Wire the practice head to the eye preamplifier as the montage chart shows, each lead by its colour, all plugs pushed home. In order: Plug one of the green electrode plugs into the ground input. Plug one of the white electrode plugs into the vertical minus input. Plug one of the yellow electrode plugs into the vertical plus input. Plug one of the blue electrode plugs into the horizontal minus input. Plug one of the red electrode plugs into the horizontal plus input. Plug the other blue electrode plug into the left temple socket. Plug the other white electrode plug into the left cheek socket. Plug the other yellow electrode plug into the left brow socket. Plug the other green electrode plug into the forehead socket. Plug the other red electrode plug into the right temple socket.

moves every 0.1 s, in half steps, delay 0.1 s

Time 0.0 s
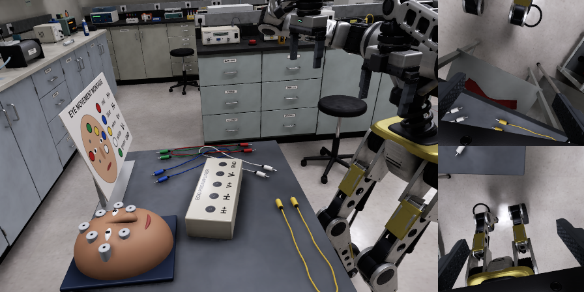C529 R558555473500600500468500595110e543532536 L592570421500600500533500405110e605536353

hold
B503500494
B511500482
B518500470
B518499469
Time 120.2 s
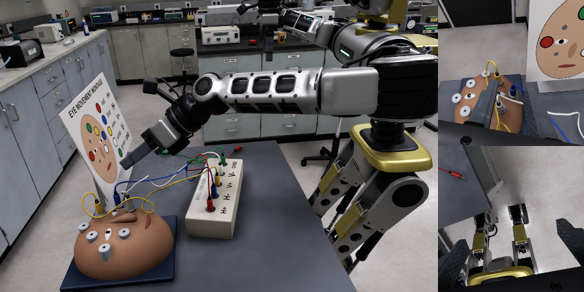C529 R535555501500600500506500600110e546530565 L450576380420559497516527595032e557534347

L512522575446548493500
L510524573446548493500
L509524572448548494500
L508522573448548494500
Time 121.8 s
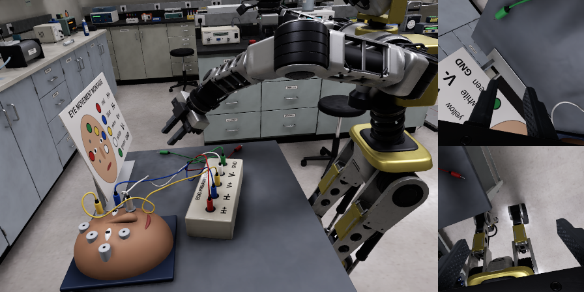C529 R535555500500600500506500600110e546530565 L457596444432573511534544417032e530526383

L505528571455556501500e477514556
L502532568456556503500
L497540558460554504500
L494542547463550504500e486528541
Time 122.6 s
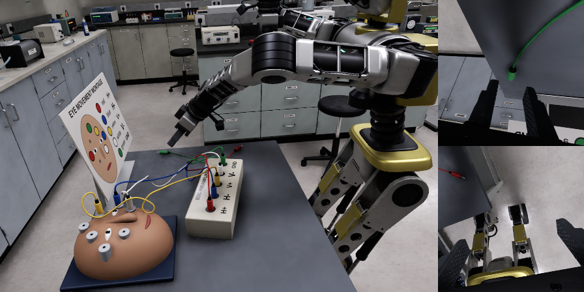C529 R535555500500600500506500600110e546530565 L456610463437576515477500403032e524534400

hold
hold
L484512502500502500493
L472526504501504499500
L472532504501504499500
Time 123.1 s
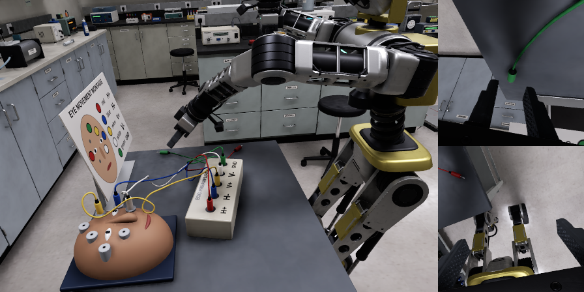C529 R535555501500600500506500600110e546530565 L455611463437576516476500403030e523536401

L476528502
L483524503
L489520503
L490514502
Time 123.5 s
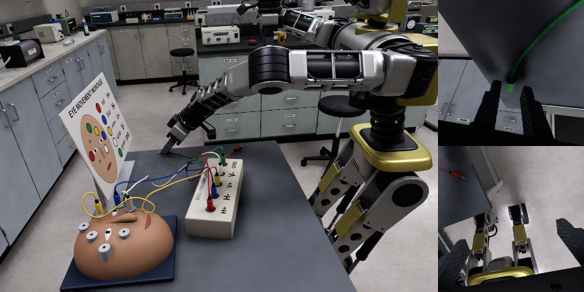C529 R535555501500600500506500600110e546530565 L449618464438577517474500404025e522542405

L493512502
L497506500
hold
hold
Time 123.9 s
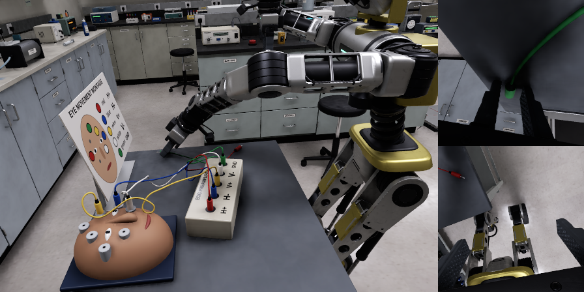C529 R535555501500600500506500600110e546530565 L448620464438577517474500403025e522544405

L499502499500500500475
hold
hold
hold
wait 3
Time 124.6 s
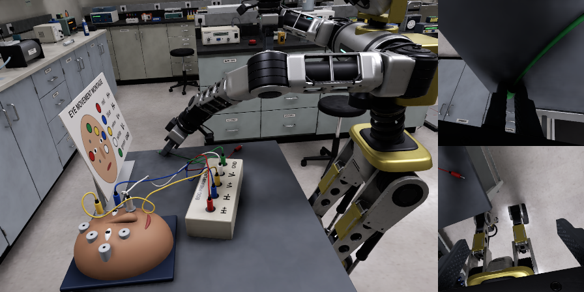C529 R535555501500600500506500600110e546530565 L448620464438577517474500403011e522544405

L501482501503498500500
L501460499507494498500
L501438490517480497500
L504428482528466494500
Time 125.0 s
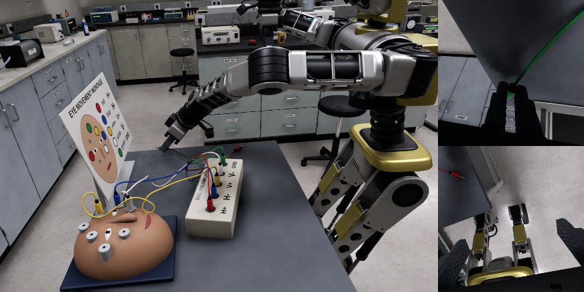C529 R535555501500600500506500600110e546530565 L448613463438576518481507402011e523539402

L503414470537454493500
L502406458544446492500
L500404448546444492500
L500410439546446492500e525464438
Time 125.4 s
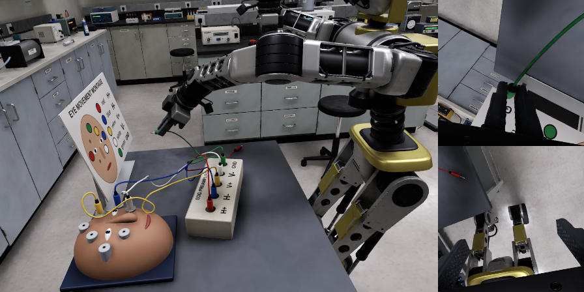C529 R535555501500600500506500600110e546530566 L449593455435574517518537409011e526531390

L499420428546446492500e531466436
L496428419546446492500e534478433
L492440410549446492500
L487454403549446492500
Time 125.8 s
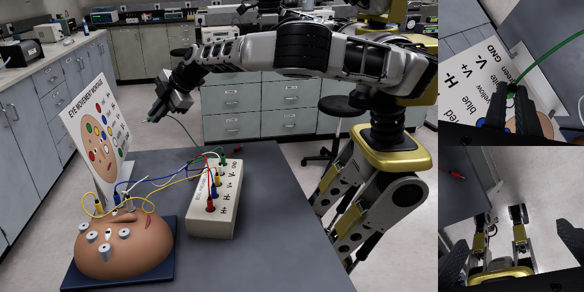C529 R535555501500600500506500600110e546530565 L448577437433572517553562442011e533527376

L485472397549446492500
L482486394549446492500
L484496394549448492500
L486500393549448494500
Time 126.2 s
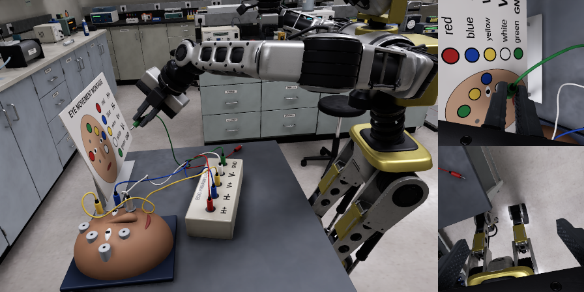C529 R535555501500600500506500600110e546530565 L445573415431571516571570493011e540531363

L486502393549448494500e531518458
L484504391551448493500
L482500392551450493500
L479502392551450493500
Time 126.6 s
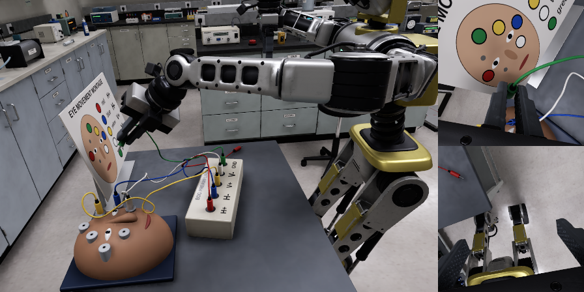C529 R535555501500600500506500600110e546530565 L442573394429569516568562540011e546534356

L474500393552450494500
L469500396552450494500
L463502399554450493500
L458508408552452494500
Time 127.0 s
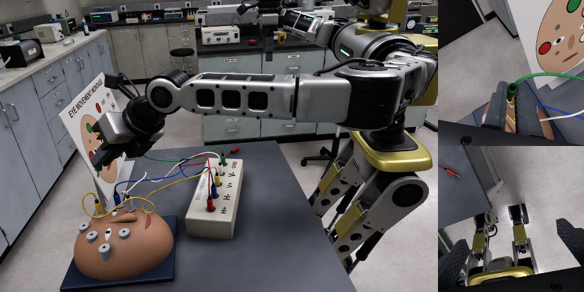C529 R535555500500600500506500600110e546530565 L435574369427566515544529585011e547540354

L458528425548456496500
L462552444541462495500
L474564470525476496500
L487562490
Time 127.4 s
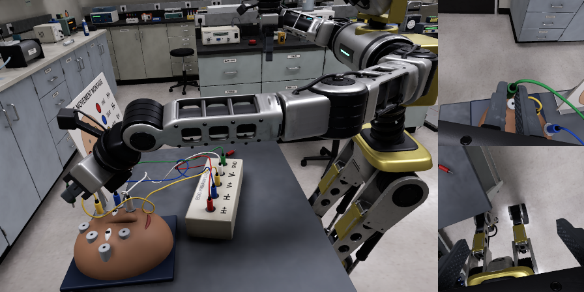C529 R535555501500600500506500600110e546530565 L427583356425564515520500598011e539547361

L493548502
L494534506
L499522513
L503516523
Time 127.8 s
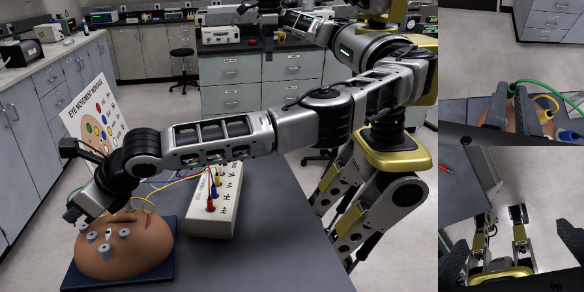C529 R535555501500600500506500600110e546530565 L426591358425564515519500598011e538551363

L505508521
L505504518
hold
L502502504
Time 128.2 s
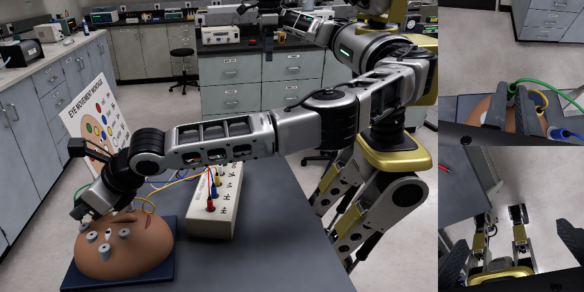C529 R535555501500600500506500600110e546530565 L427593361425564514519500598011e540550361

hold
hold
hold
hold
L501504501
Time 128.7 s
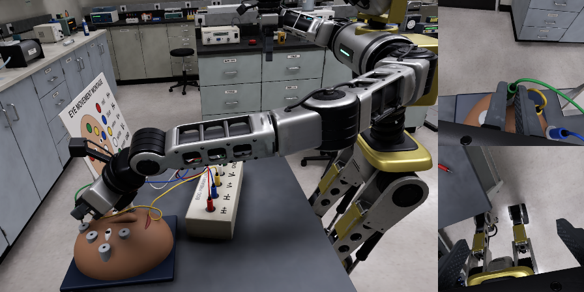C529 R535555501500600500506500600110e546530565 L427593361425564515519500598011e540550361

L501510501
L501514501
L501514501
L501514501
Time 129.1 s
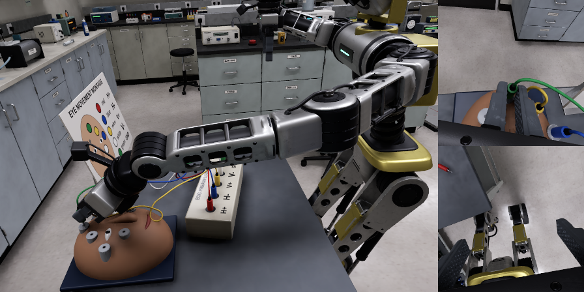C529 R535555501500600500506500600110e546530565 L427595362424564515519500598011e540551360

L503516500
L503512500
hold
hold
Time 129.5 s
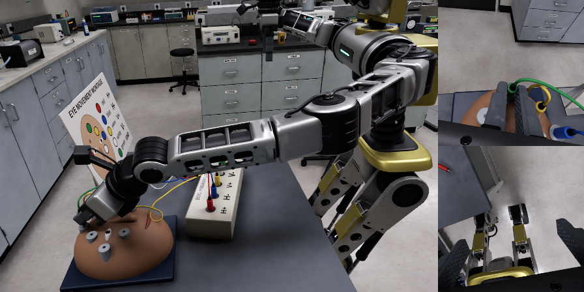C529 R535555501500600500506500600110e546530565 L427596362424563515519500598011e540552360

L501520499
L501534499
L501540499
L500544500
L503540500
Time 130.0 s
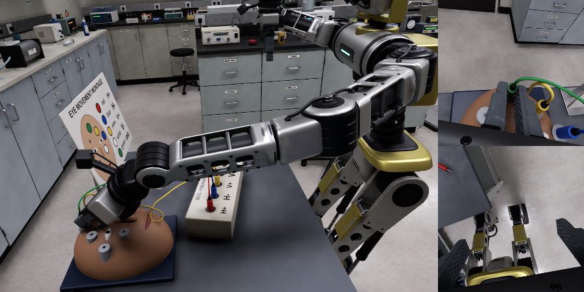C529 R536555501500600500506500600110e546530565 L427598362423562515519500598012e540554361

hold
L503540500
hold
L503536500
L503518500
